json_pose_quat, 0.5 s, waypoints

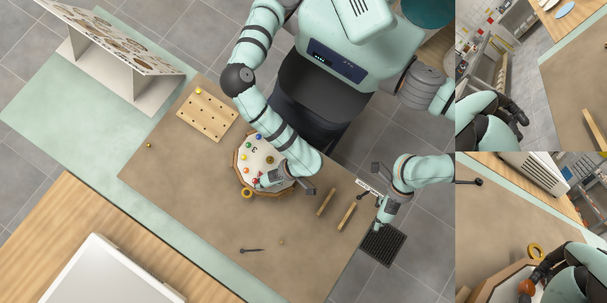R 503 37 46, 0 0 -100, 74 -68 0, 6, tips 15 25 90, 15 51 92, 6 38 52. L 421 332 142, 0 0 -100, -94 -33 0, 24, tips 14 -14 90, 13 -65 92, 5 -36 62. Base. Camera 753 43 1289, -21 -13 -97, -57 82 1
{"right": {"position": [0.503, 0.037, 0.046], "rotation": [0.000, 0.915, 0.402, -0.001], "gripper": 0.006, "thumb": [0.015, 0.025, 0.090], "index": [0.015, 0.051, 0.092], "middle": [0.006, 0.038, 0.052]}, "left": {"position": [0.421, 0.332, 0.142], "rotation": [0.001, -0.816, 0.578, 0.000], "gripper": 0.024, "thumb": [0.014, -0.014, 0.090], "index": [0.013, -0.065, 0.092], "middle": [0.005, -0.036, 0.062]}, "base": [0.000, 0.000, 0.000]}

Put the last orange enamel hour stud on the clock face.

{"right": {"position": [0.504, 0.038, 0.043], "gripper": 0.000, "thumb": [0.015, 0.030, 0.089], "index": [0.016, 0.045, 0.089]}, "left": {"gripper": 0.025, "thumb": [0.014, -0.013, 0.090]}}
